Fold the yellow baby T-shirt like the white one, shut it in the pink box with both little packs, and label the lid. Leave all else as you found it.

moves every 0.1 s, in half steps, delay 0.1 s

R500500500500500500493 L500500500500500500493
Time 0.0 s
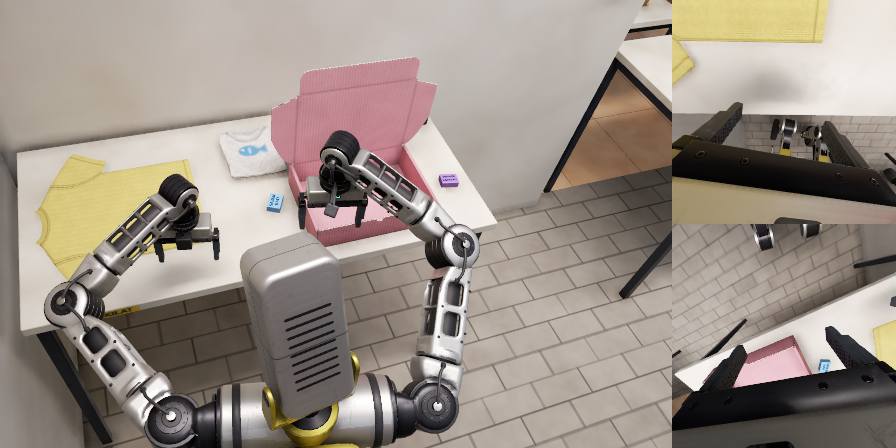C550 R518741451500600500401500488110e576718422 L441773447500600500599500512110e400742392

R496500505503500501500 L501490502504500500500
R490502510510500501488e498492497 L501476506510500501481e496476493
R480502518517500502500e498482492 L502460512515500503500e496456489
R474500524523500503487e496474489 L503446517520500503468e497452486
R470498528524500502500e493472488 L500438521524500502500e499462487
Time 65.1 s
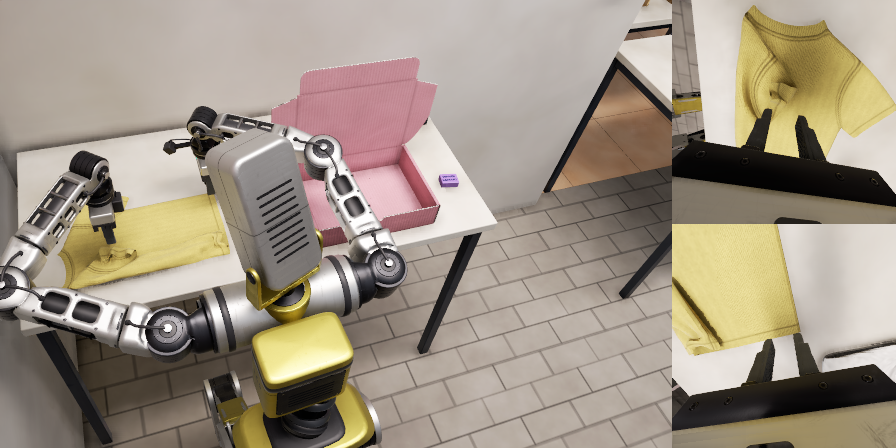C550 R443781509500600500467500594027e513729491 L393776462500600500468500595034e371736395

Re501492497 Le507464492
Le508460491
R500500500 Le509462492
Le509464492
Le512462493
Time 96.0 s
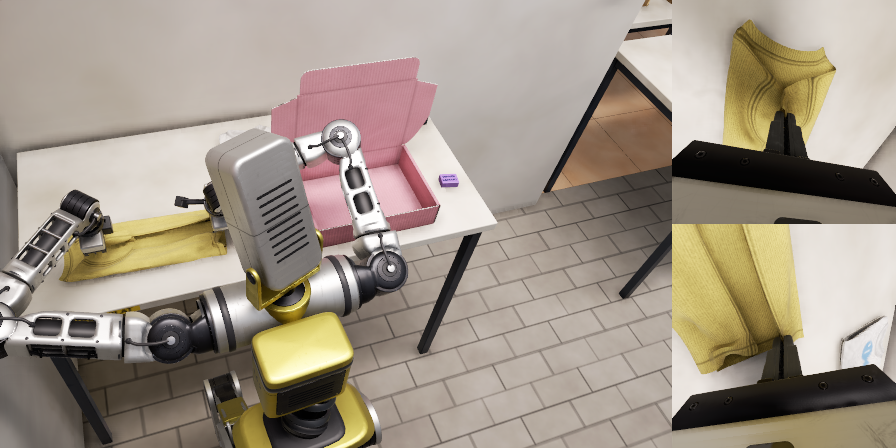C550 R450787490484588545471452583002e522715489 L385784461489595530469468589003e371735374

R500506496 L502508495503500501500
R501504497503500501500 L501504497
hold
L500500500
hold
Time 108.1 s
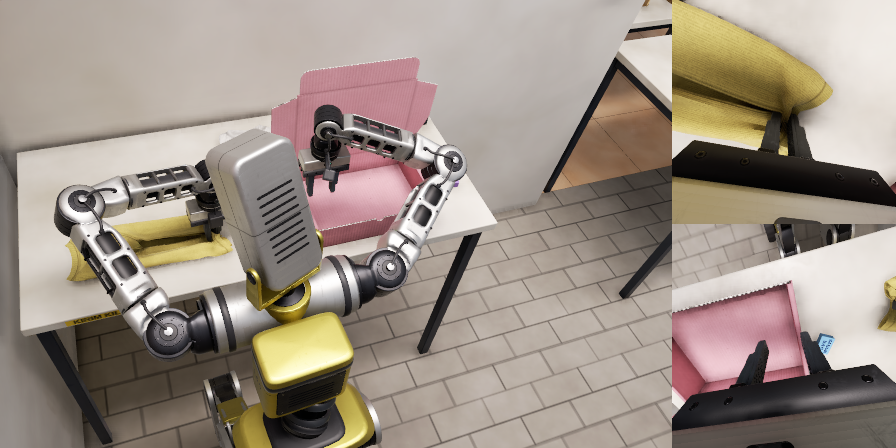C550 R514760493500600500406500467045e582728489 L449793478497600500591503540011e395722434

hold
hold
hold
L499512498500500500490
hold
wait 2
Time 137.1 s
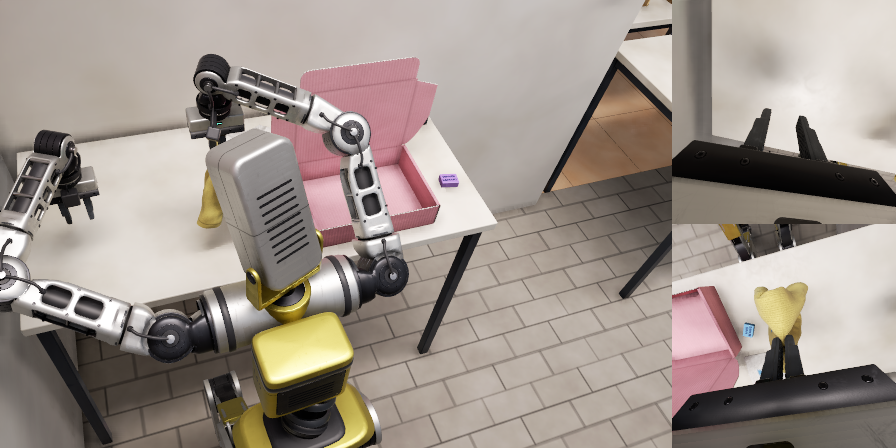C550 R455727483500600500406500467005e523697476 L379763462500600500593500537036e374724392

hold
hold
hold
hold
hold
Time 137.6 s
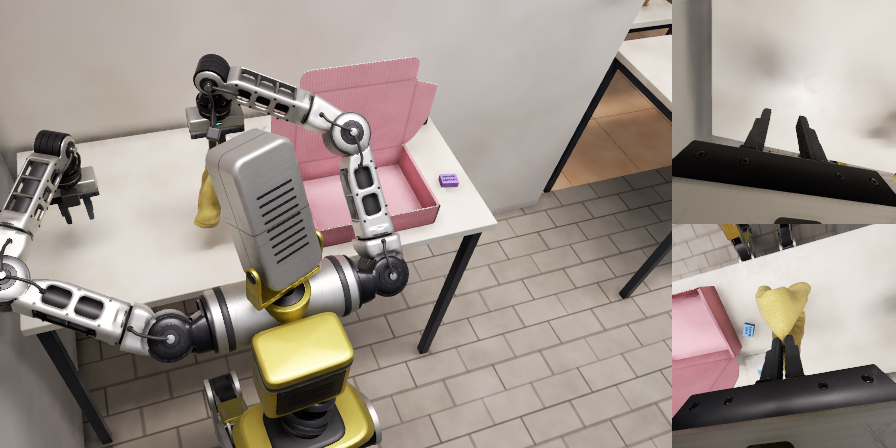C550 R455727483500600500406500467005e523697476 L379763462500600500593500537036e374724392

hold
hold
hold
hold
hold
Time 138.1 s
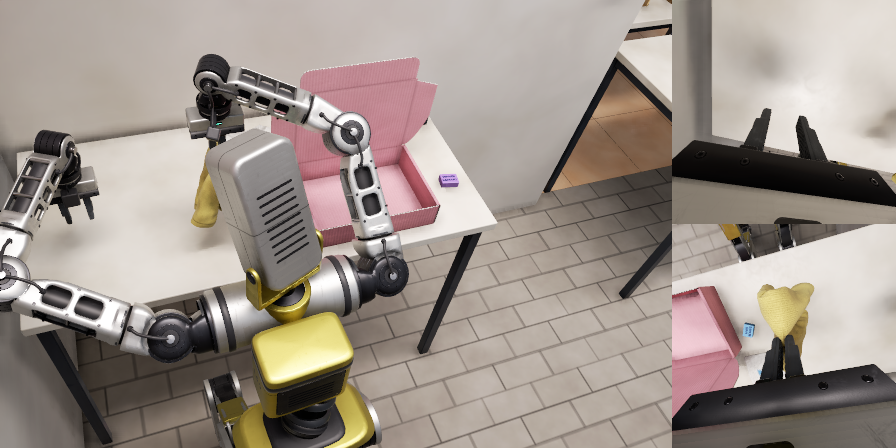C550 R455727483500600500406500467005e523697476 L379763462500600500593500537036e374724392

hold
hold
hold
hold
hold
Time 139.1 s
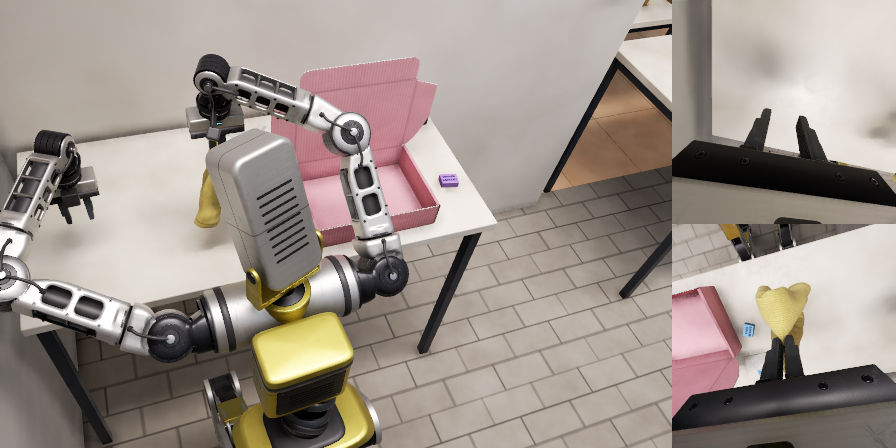C550 R455727483500600500406500467005e523697476 L379763462500600500593500537036e374724392

hold
hold
hold
hold
hold
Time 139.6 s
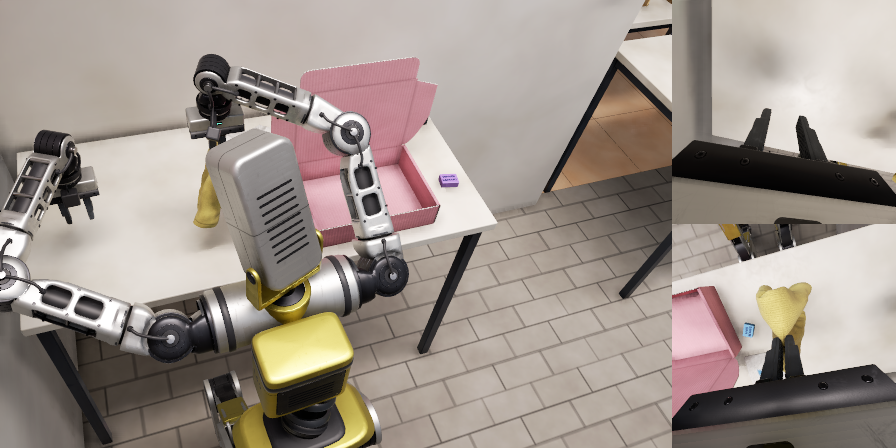C550 R455727483500600500406500467005e523697476 L379763462500600500593500537036e374724392

hold
hold
hold
hold
hold
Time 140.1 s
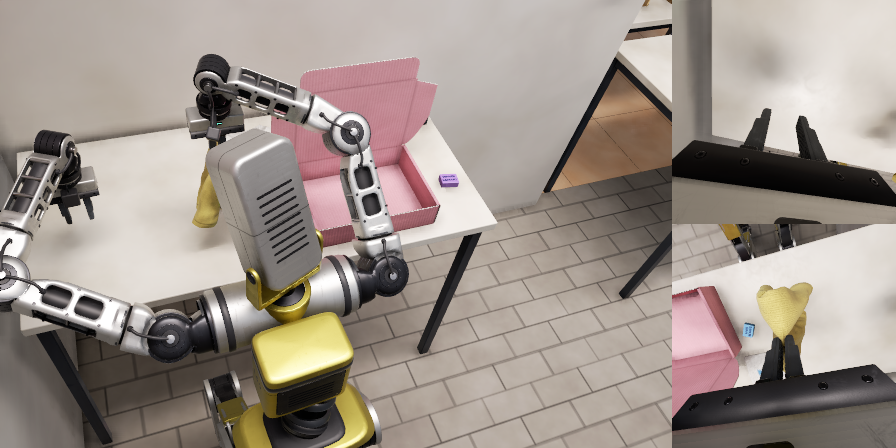C550 R455727483500600500406500467005e523697476 L379763462500600500593500537036e374724392

hold
hold
hold
hold
hold
hold
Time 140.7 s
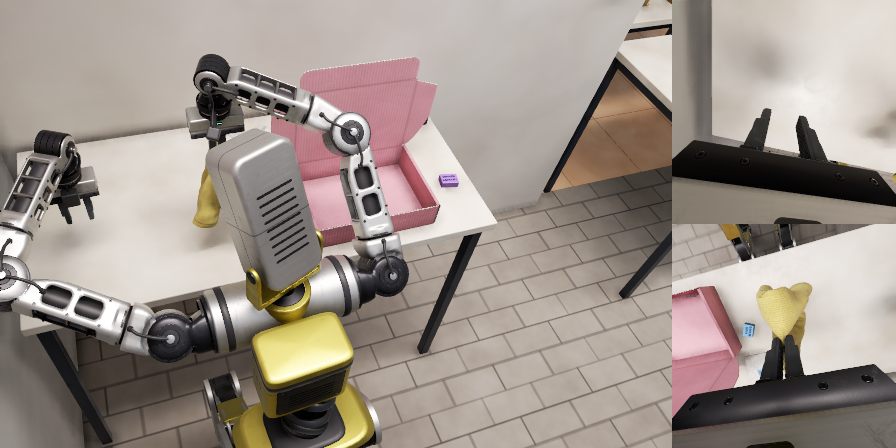C550 R455727483500600500406500467005e523697476 L379763462500600500593500537036e374724392

R515496506
R532490512
R551484517e548488507
R562480520e560480501
R568480523e563484501
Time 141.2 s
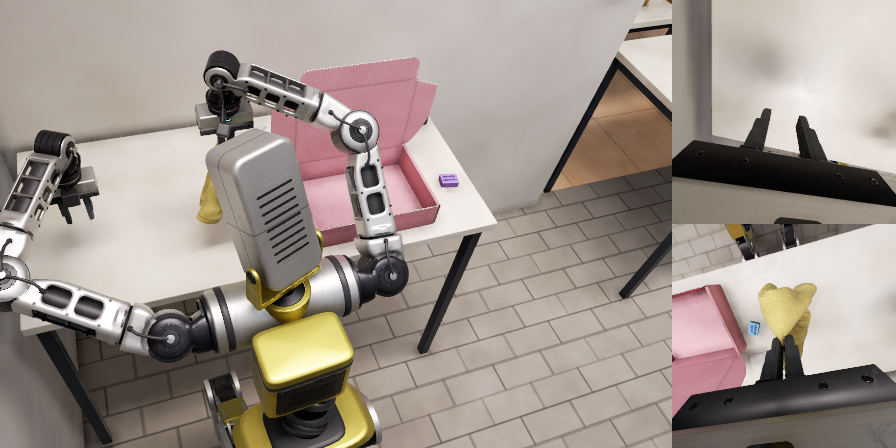C550 R461725485500600500406500467005e529696477 L379763462500600500593500537036e374724392

R570482527e561486498
R571484529e562488495
R571488529e562494500
R574492529e563498501
R579496531e565498493
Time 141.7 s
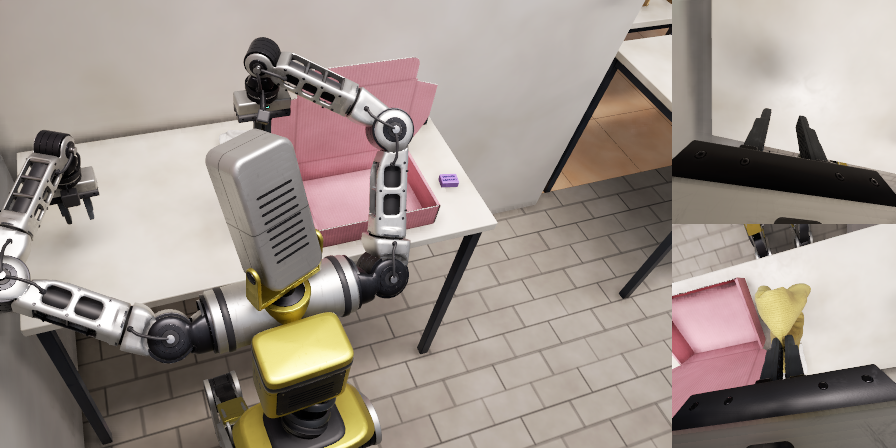C550 R480721492499600500406499467005e546693477 L379762462500600500593500537036e374724392

R585496528e569502493
R587498529e570512497
R589500532e567518501
R588500533e562522500
R585498532e556522498
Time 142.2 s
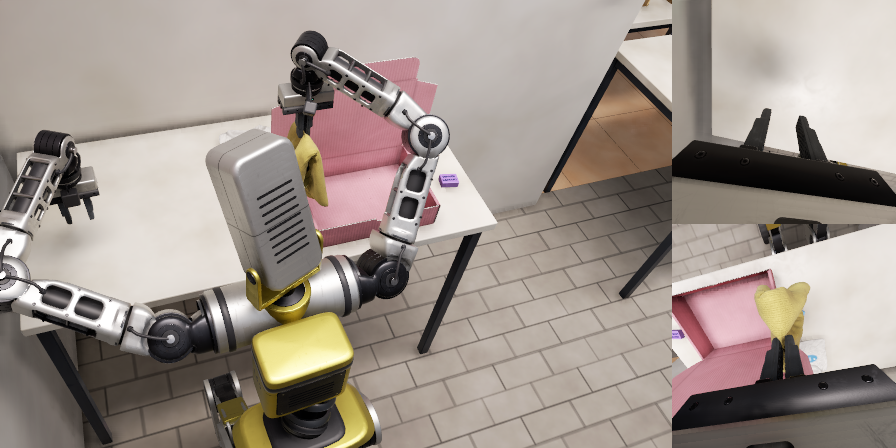C550 R503721500499600500406499467005e565695476 L379763462500600500593500537036e374724392

R584500531e553520493
R584504531e551514485
R582508532e548508480
R581510530e547508478
R583514529e545512479
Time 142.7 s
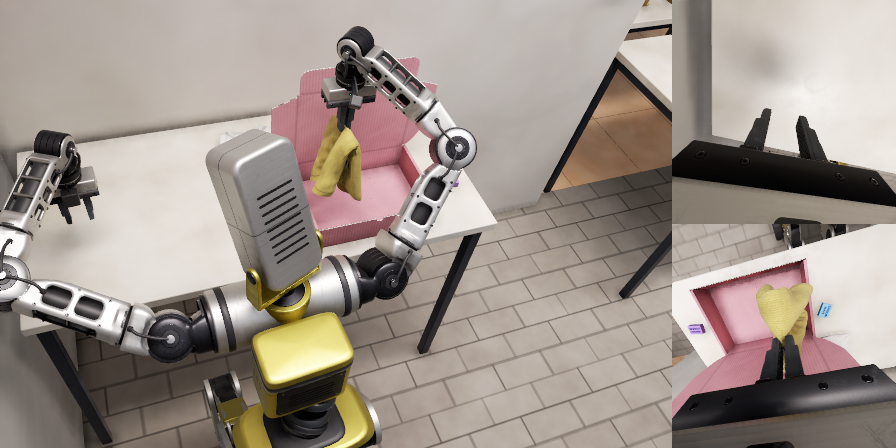C550 R526721508499600500406499467005e580700473 L379762462500600500593500537036e374724392

R581516530e539514480
R576516528e534514483
R568516526e527514487
R559516524e525516491
R552520519e524518493
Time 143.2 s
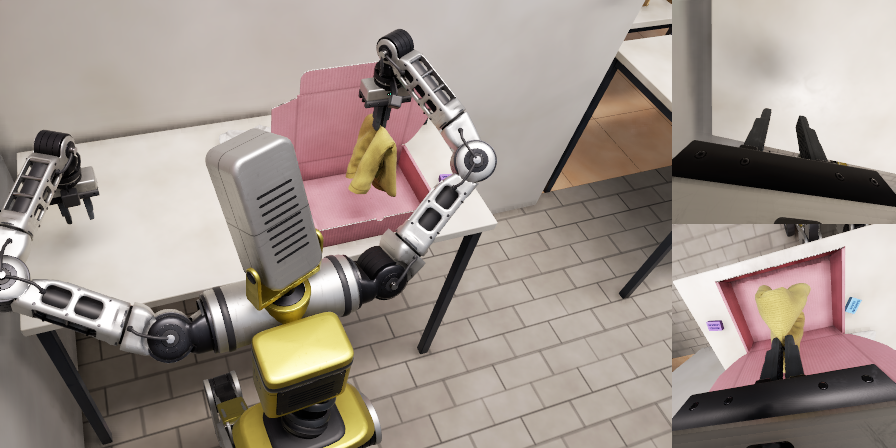C550 R547726516499600500406499467005e590704468 L379763462500600500593500537036e374724392

R548522516e524520493
R547524515
R545526514
R539530512
R534532511
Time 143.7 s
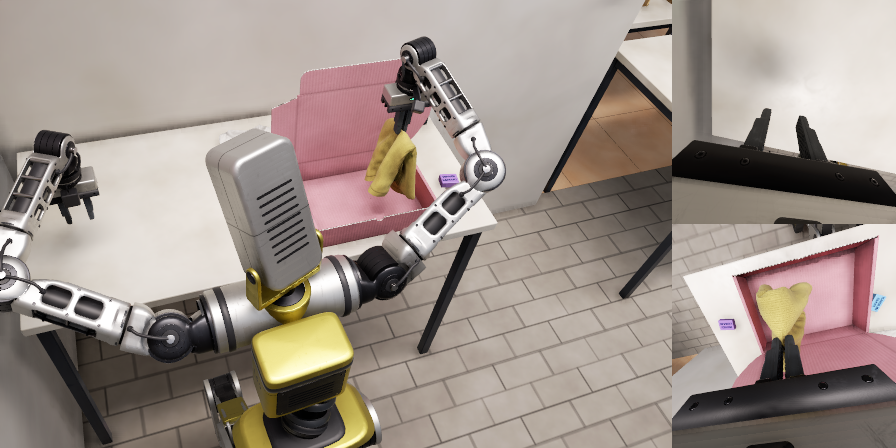C550 R560732520500600500406499467005e596710467 L379763462500600500593500537036e374724392

R523526508
R514520504
R505510502 L500500500
hold
hold
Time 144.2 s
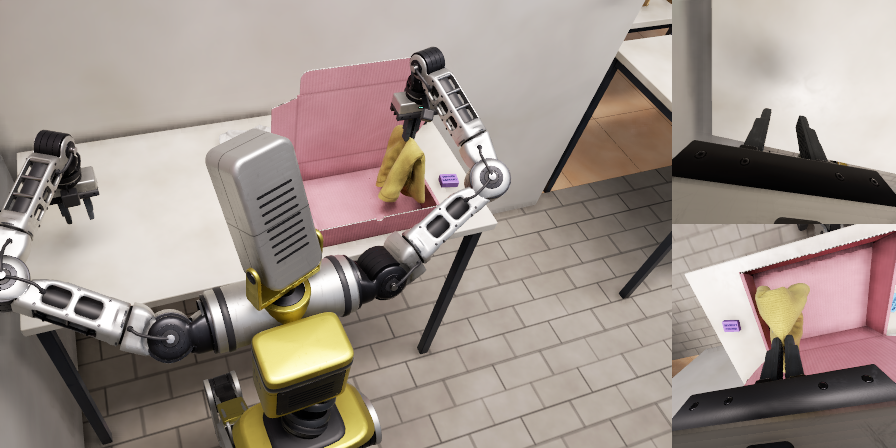C550 R566738522500600500406500467005e600715467 L379763462500600500593500537036e374724392

hold
hold
hold
hold
hold
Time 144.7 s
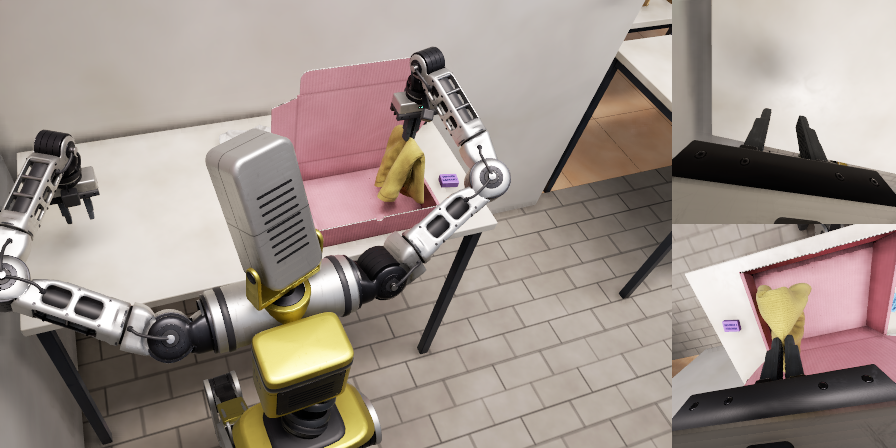C550 R566738522500600500406500467005e600715467 L379763462500600500593500537036e374724392

hold
hold
hold
hold
hold
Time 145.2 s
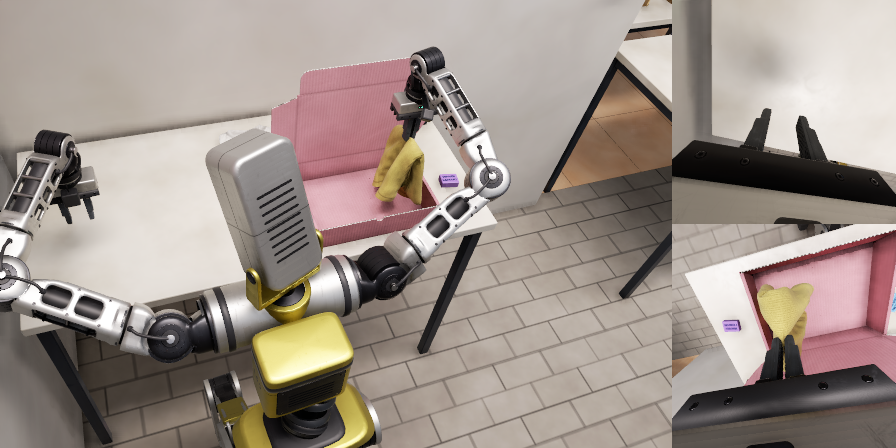C550 R566738522500600500406500467005e600715467 L379763462500600500593500537036e374724392

hold
hold
hold
hold
hold
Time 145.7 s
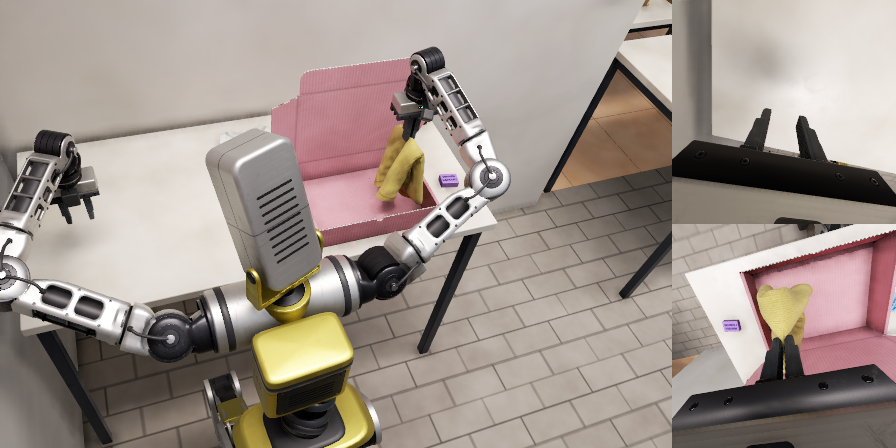C550 R566738522500600500406500467005e600715467 L379763462500600500593500537036e374724392

hold
hold
hold
hold
hold
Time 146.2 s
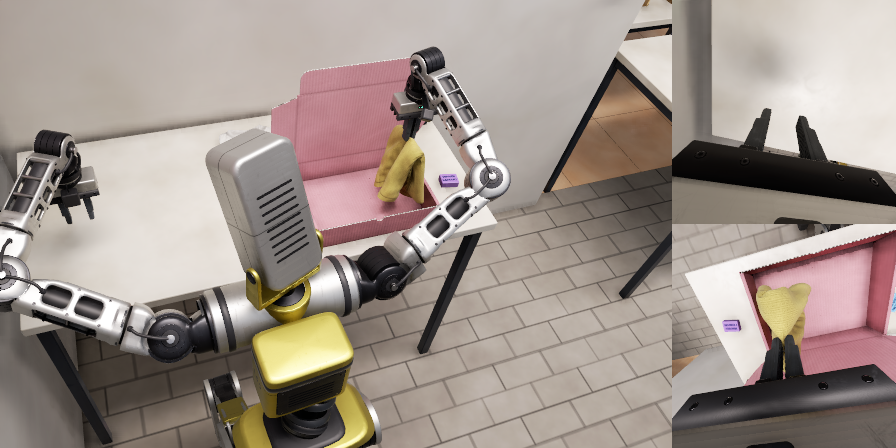C550 R566738522500600500406500467005e600715467 L379763462500600500593500537036e374724392

hold
hold
hold
hold
hold
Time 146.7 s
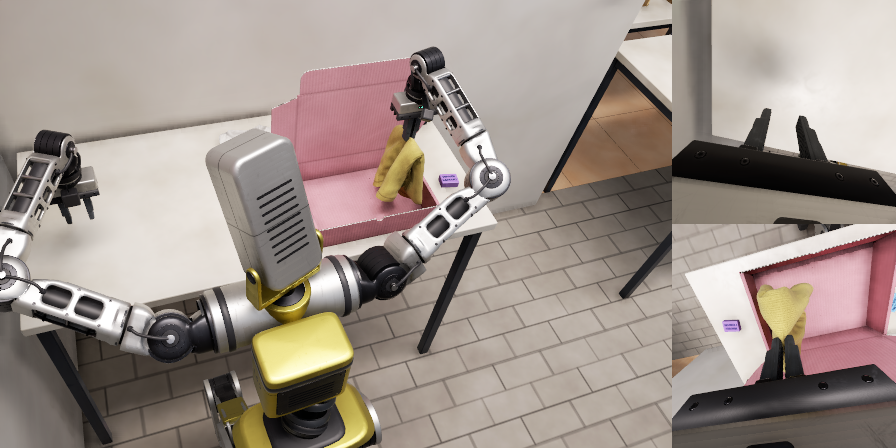C550 R566738522500600500406500467005e600715467 L379763462500600500593500537036e374724392

hold
hold
hold
hold
hold
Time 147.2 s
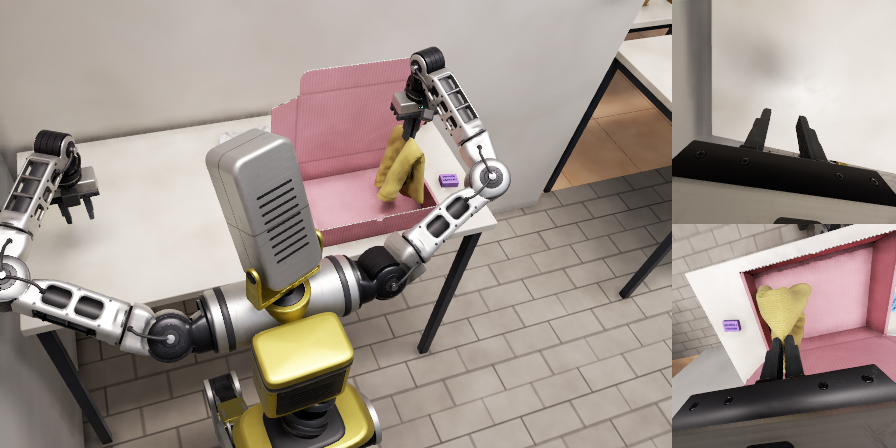C550 R566738522500600500406500467005e600715467 L379763462500600500593500537036e374724392

hold
hold
hold
hold
hold
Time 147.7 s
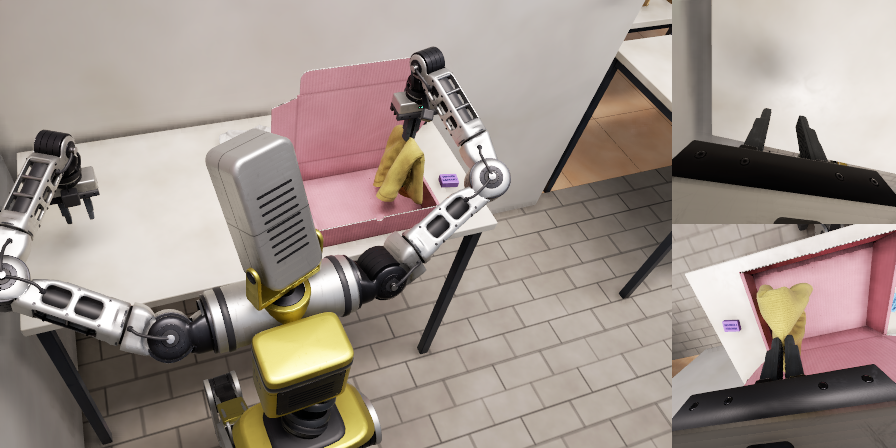C550 R566738522500600500406500467005e600715467 L379763462500600500593500537036e374724392

hold
hold
hold
hold
hold
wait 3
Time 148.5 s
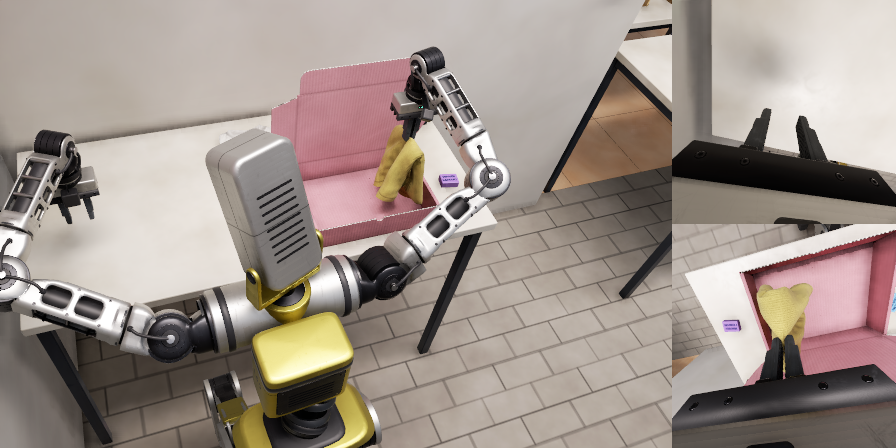C550 R566738522500600500406500467005e600715467 L379763462500600500593500537036e374724392

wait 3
R500496500 L500496500
R500484500e500490504 L500484500e501482497
R500468500e500472504 L500468500e501464497
R500454500e498458501 L500454500e500456500
R500450500e496454500 L500450500e500456500
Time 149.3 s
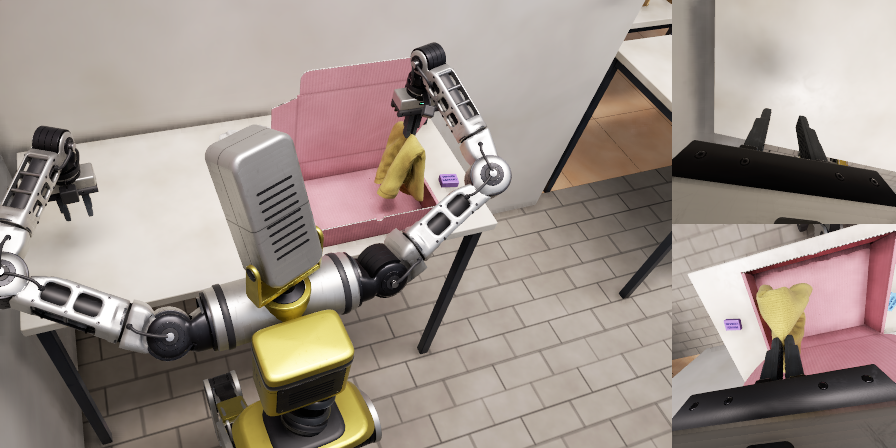C550 R566734522500600500406500467005e600712467 L379759462500600500593500537036e374720392

R500454500e498456501 L500454500e500458500
R500456500e500456500 L500456500e500458500
R500456500e500456500 L500458500e499458498
R500464500e502460499 L500466500e498460497
R500482500e504476500 L500482500e498472497
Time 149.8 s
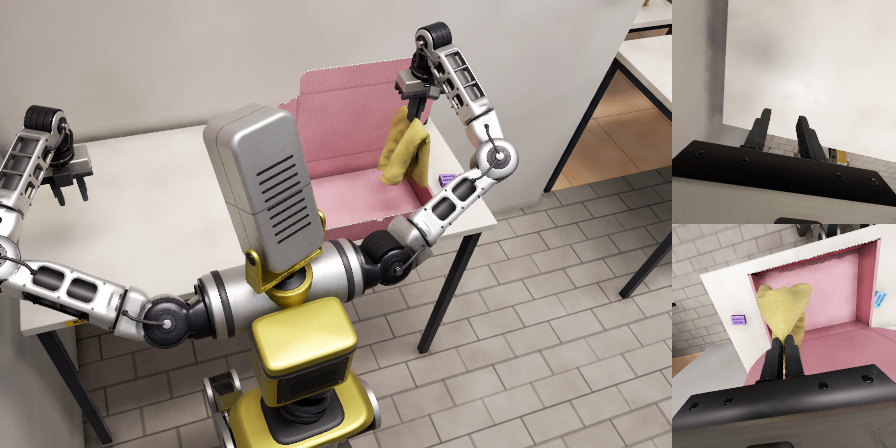C550 R566721522500600500406500467005e599700467 L379746462500600500593500537036e374708392

hold
hold
R500498500 L500500500
hold
hold
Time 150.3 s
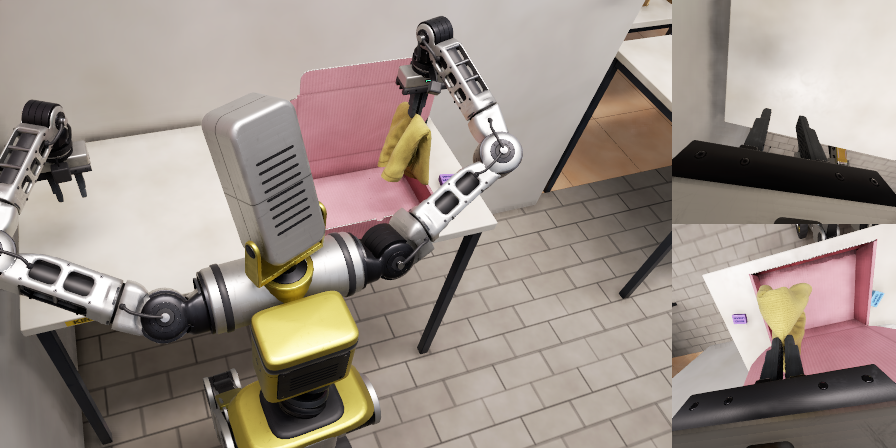C550 R566719522500600500406500467005e600697467 L379744462500600500593500537036e374705392

hold
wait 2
R501500502502502499500
R511498503505504497500
R522498506507508496500
R534500508510510494500
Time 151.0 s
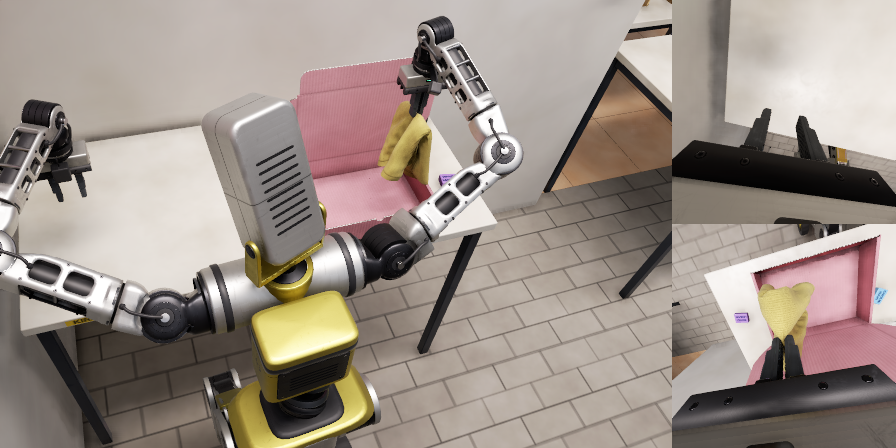C550 R567719523501600502405502469005e600697467 L379744462500600500593500537036e374705392

R543502510513512490500
R546502513513512490500
R547500515512510493500
R549500514512510493500
R551500513512512493500
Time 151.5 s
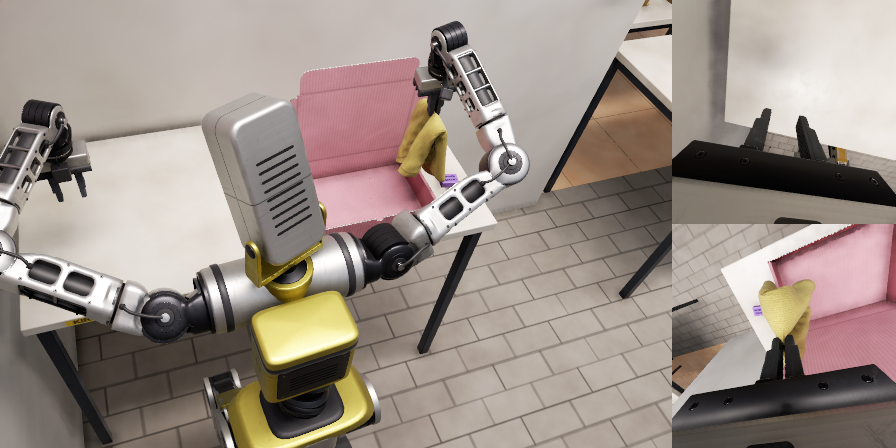C550 R579719526508599513403511479005e604701465 L379744462500600500593500537036e374705392

R552502514512510493500
R553502516512510493500
R551504517513510495500
R546508516511510496500
R539510512507508496500
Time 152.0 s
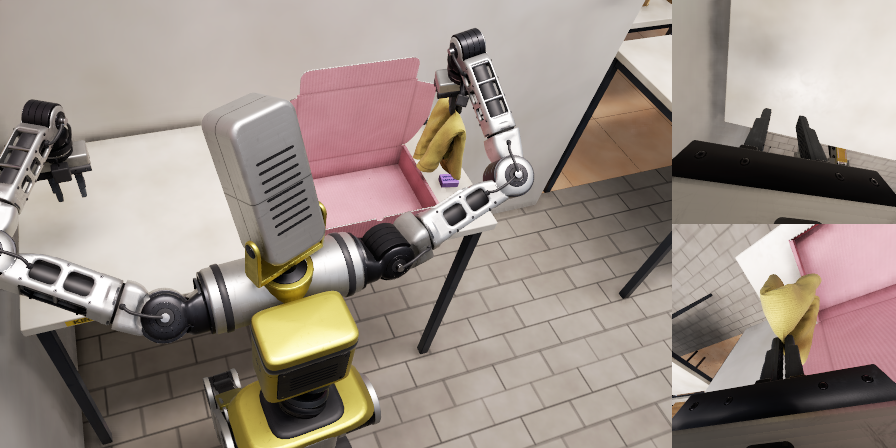C550 R593720530515596523402518491005e608707463 L379744462500600500593500537036e374705392

R534510511503506498500e505522504
R529512511503506498500e502522508
R526516510502506499500e503522505
R521518509502506499500
R516520505
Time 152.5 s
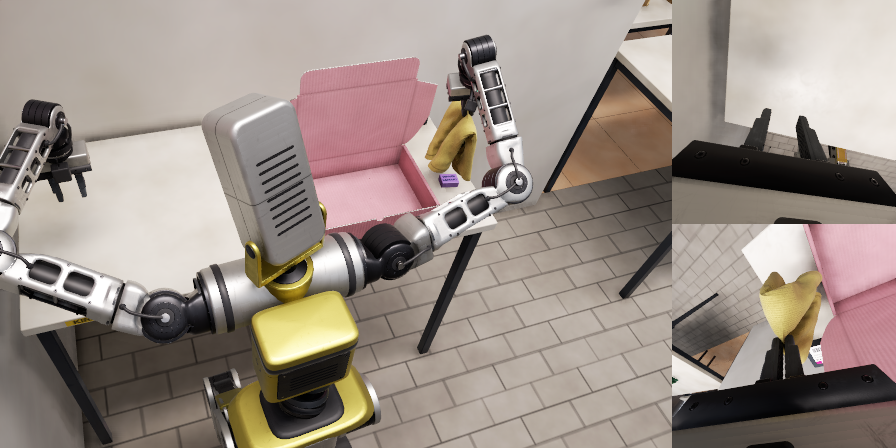C550 R601724533518595525402519497005e610713463 L379744462500600500593500537036e374705392

R508522502
R503520501
R497520499499500498500
R495520498498500497500
R490520499497498495500
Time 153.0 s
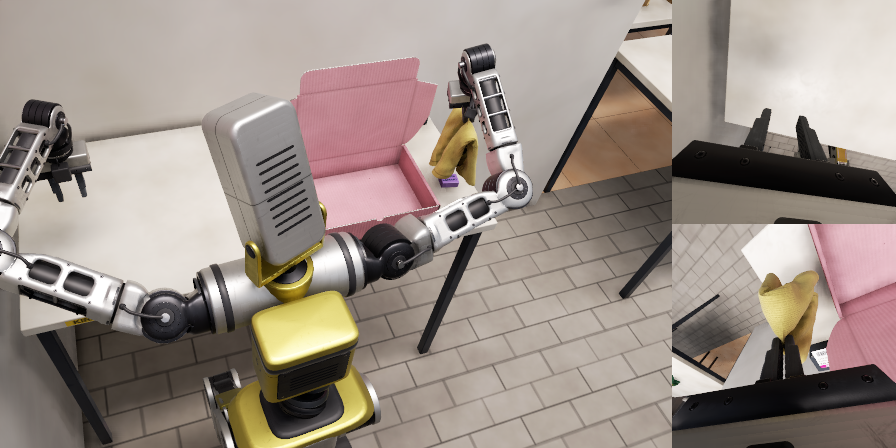C550 R603729533519595524402520498005e611717463 L379744462500600500593500537036e374705392

R486518496495498496500e498512505
R481518495495496496500
R477518492495496496500
R464514488494494494500
R450512485493492492500
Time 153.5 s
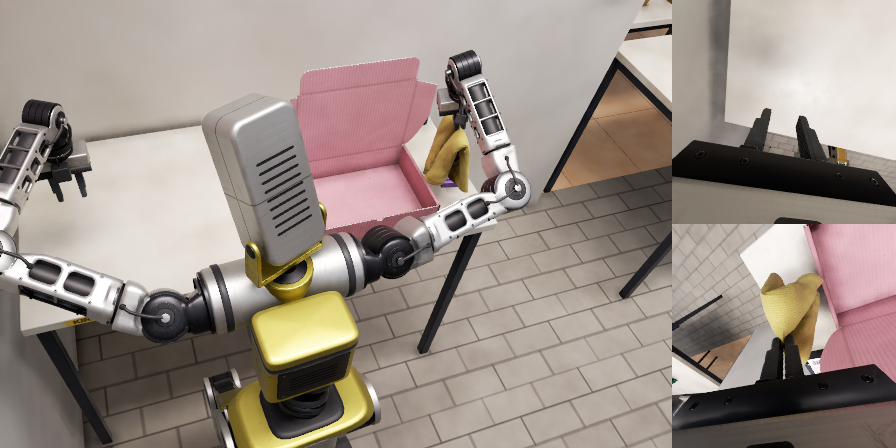C550 R598734532523595521403524494005e611719463 L379744462500600500593500537036e374705392

R439512482493490492500
R436514481492490491500
R440516483492492491500e488476511
R445518483492492491500
R447518484493492492500
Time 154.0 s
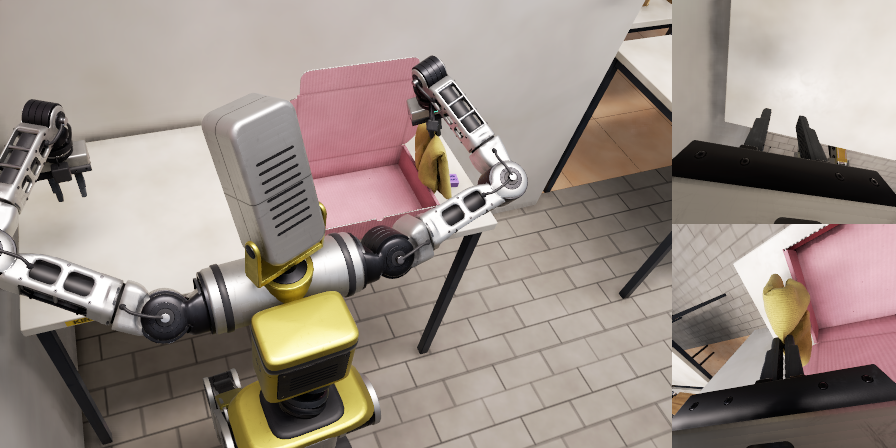C550 R582738527530594517407532484005e608715466 L379744462500600500593500537036e374705392

R449522483491494492500
R451524486492494491500
R454526487493494492500
R454528487496494493500
R455530486497494495500
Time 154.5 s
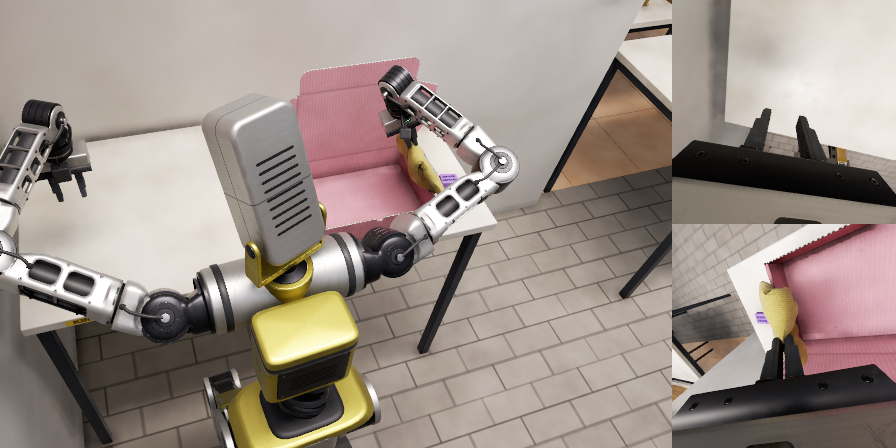C550 R568745523536592513411539477005e604710471 L379744462500600500593500537036e374705392

R456532483499494494500
R457532485500494496500
R459534489500496496500
R462532489500496496500e476484518
R470526492
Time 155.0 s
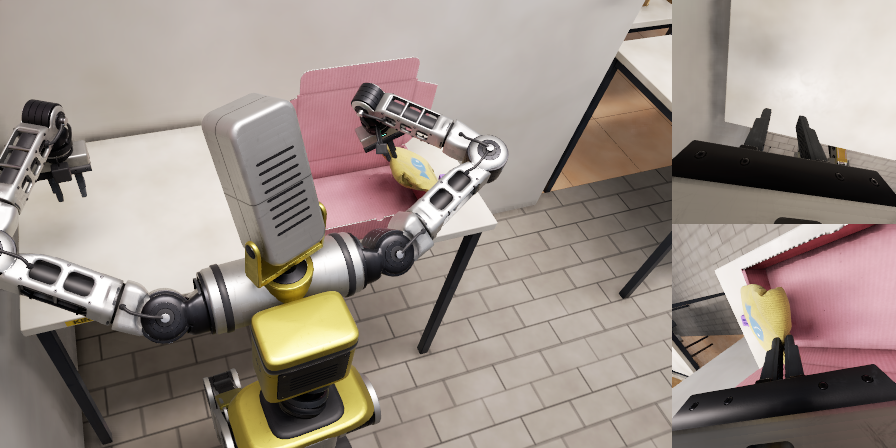C550 R556755519541590514415544472005e597707477 L379744462500600500593500537036e374705392

R482518492
R493510495
R497502499
hold
R500500500
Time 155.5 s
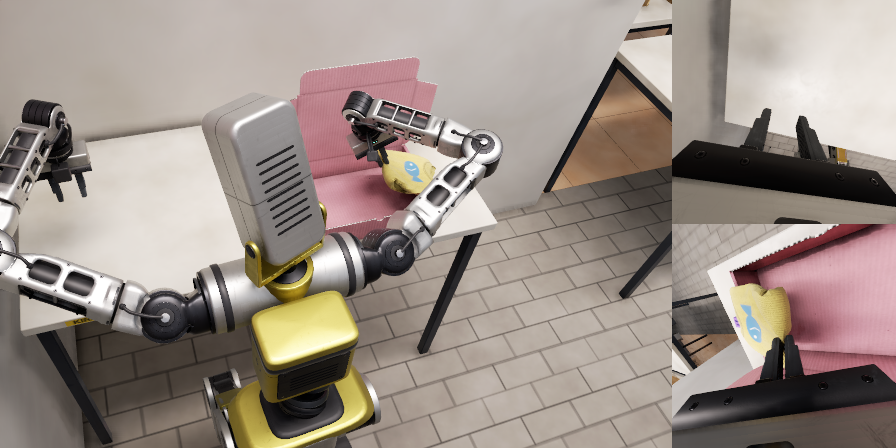C550 R553757518541590515415544471005e595706478 L379744462500600500593500537036e374705392

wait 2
R500500500499500498500
R497500499
R488506495
R477514492502500499500
R464522488
R454528484501500497500
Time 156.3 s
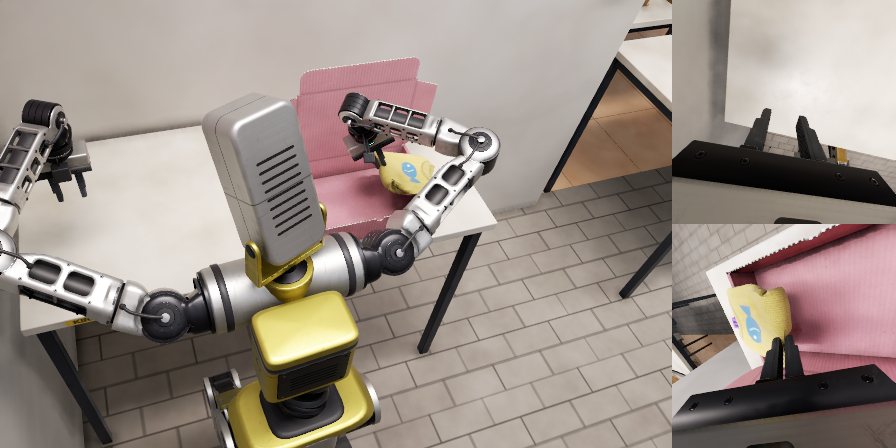C550 R551759517542590515415545471005e593706480 L379744462500600500593500537036e374705392

R453532483
R453534483
R452536484
R453538485499498503500e460498523
R456536488e461498520
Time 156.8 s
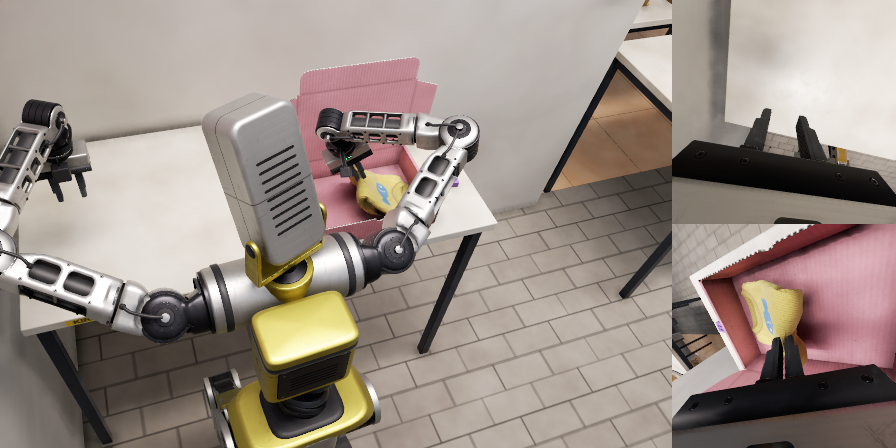C550 R538767513543589515416546472005e583704487 L379744462500600500593500537036e374705392

R462534489499500503500e462502519
R466532489498500505500
R469530490498500508500
R474530490496500509500
R479530491496500509500
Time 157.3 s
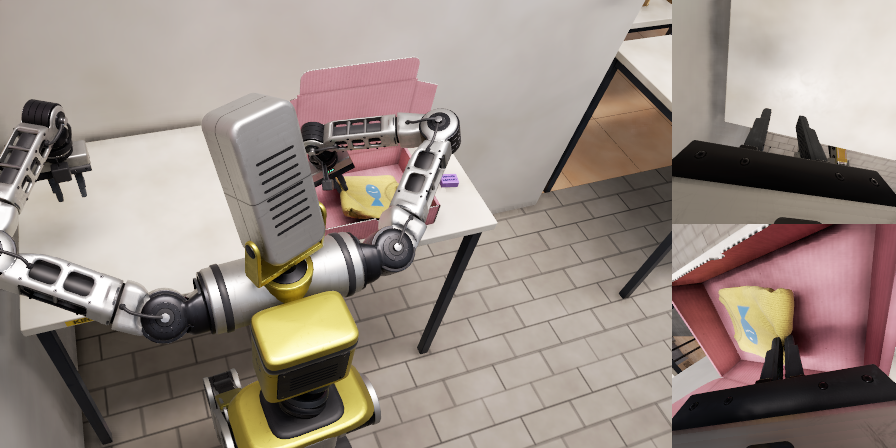C550 R528776510540591514414542471005e575705492 L379744462500600500593500537036e374705392

R483528494498500508500
R485526494498500508500
R489524497497500506500
R492524498498500505500
R495518498498500505500
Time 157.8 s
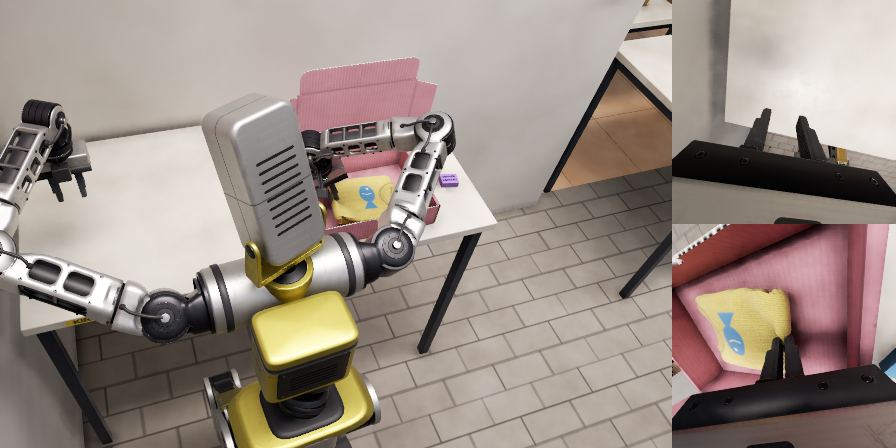C550 R524784509533594511411535470005e573709493 L379744462500600500593500537036e374705392

R497512499
R498506501
hold
R500500500
hold
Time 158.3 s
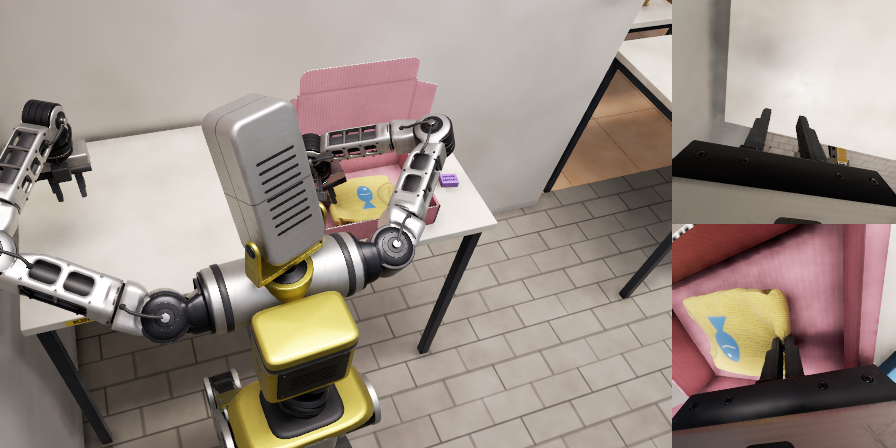C550 R523787508531594511411533470005e573711494 L379744462500600500593500537036e374705392

R500500500500500500507
R497500499498500505500
R494502497495500512510
R491504496494500517500
R488504495493500520500
R485504494492500523500
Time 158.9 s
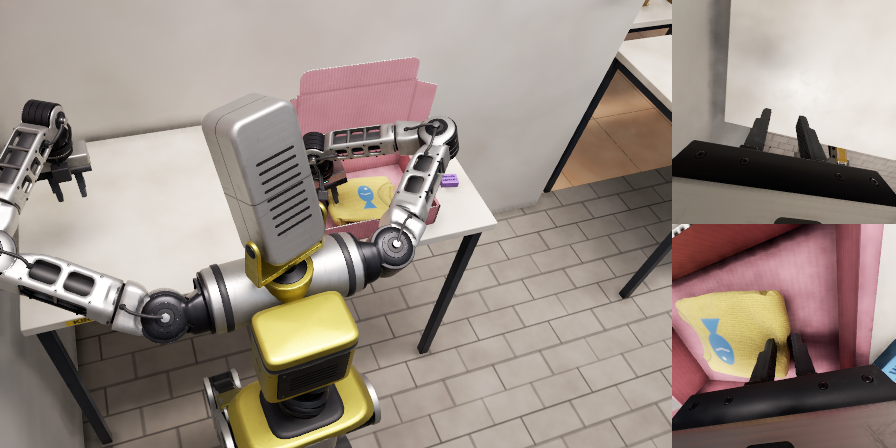C550 R522787508524597508408525469022e576712493 L379744462500600500593500537036e374705392

R484504493492500523500
R484504493493500520500
R485504494494500517500
R489496497496500514500
R495488498497500511505e511494491
